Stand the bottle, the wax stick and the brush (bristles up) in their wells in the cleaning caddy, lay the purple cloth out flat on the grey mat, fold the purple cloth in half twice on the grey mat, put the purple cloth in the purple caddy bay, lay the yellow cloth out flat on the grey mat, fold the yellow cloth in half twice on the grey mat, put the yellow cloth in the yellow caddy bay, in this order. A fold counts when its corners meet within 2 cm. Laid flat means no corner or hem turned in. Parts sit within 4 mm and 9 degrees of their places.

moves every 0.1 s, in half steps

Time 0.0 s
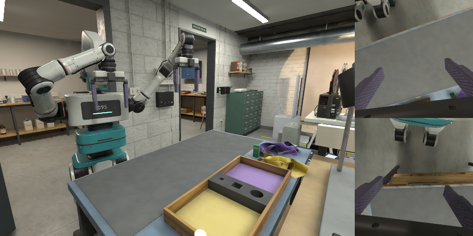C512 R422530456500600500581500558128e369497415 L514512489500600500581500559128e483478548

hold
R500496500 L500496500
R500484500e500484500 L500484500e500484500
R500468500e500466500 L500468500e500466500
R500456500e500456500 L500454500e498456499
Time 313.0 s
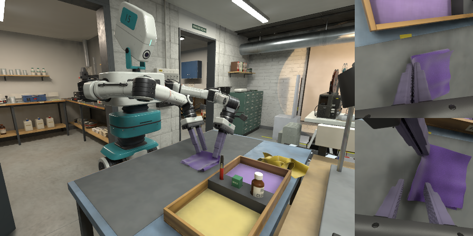C512 R532583451530589466430496428042e470505415 L544584433467588466439453437003e561521530

R509480518510500488500 L507500503478500521500
R502468517507500488500 L509500505478500521500
R496462515504500488500 L510500503481500520500
R490462512503500490500 L510500503482500519500
R491472508502500491500 L509500502486498514500
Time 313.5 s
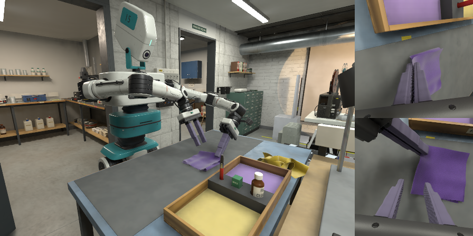C512 R532574455540587471431508428042e468502411 L547584435452573451450431448003e559528539

R495482506 L506500502491498508500
R497492503
R499498502500500500500
hold
hold
R498500499 L500500500500500500521
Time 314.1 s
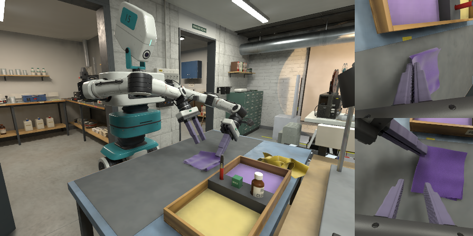C512 R531573456542586471431509428042e467501411 L547584435450570449452429449003e559530541

R497498497
R494494495 L500498500
R490490490e492486491 L502498501
R483486483503500500500 L506496505e503490503
R474484479 L510494510501500498500
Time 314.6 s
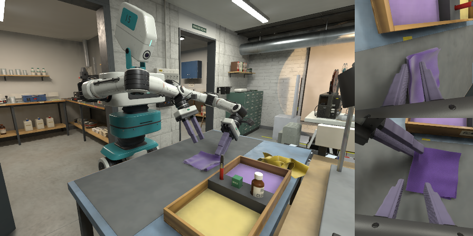C512 R529571454542586472431510428042e465498408 L548583435450570449452429449024e559529541

R466482469506500499500 L516492515504500495500
R458484460507500501500 L518492520507500495500
R451484455509500502500 L519486518507500495500
R447488451510498500500 L515486517508500494500
R445496447510498500500 L508484512508500491500
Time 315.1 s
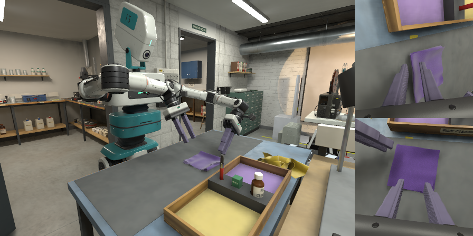C512 R516566443542588478432515429042e452496392 L553580440454575453448434445024e560525543

R443502443510500500500 L502482510510502490500
R443508441512500502500 L501482508510502490500
R443512441512498502500 L499482507510500490500
R441512442512498502500e390510454 L499482504512500489500
R441510442510498500500 L499482504512500489500e504478488
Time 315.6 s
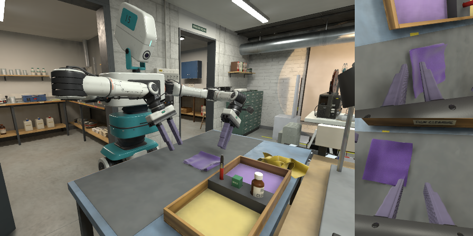C512 R500568427542590489433523430042e424500376 L553575442462584461442445440024e561520542

R443508441511498499500 L499482504510500490500
R444508442513498500500 L497480503510500490500
R452508448510500500500 L497484503510500490500
R460506457507500501500 L501486506509500492500
R473504470504500501500 L501490506
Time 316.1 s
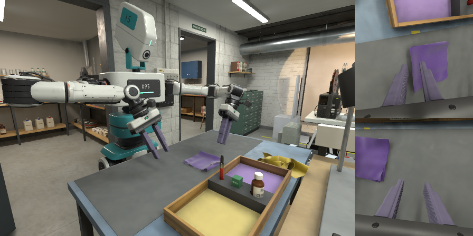C512 R485570411543590499434531432042e394504373 L553570443470590469438457435024e562515539

R484502482503500500500 L502494501503500497500
R492500491502500501500
L498500499
R501500498
hold
R502500501500500500496
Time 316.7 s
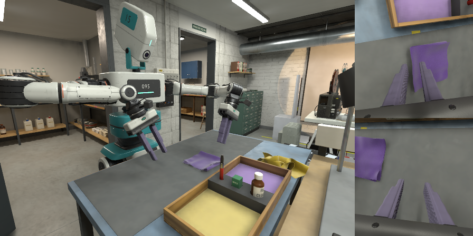C512 R484570409543590500434531432042e389505373 L553570443471591470437458434024e562514538

R503502503499498502500
R506502508499494504500
R511504514498488509500
R518506520496482515500
R525508523495478516500
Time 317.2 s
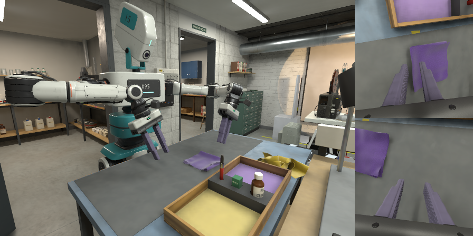C512 R487571412537593502438526426042e398503372 L552570443471591470437458434024e562514538

R530508527495476519500
R529508528495474519500e585482510
R527508527495474519496
R525508526495474519500
R527508527495474519496
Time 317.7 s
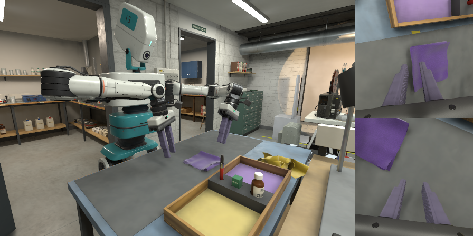C512 R494574420518598504455511411034e420500375 L553570443471591470437458434024e562515538

R527508530495474519500
R527508530493474518500
R529512531494476513500
R530514532497478510500
R530518532498480506500
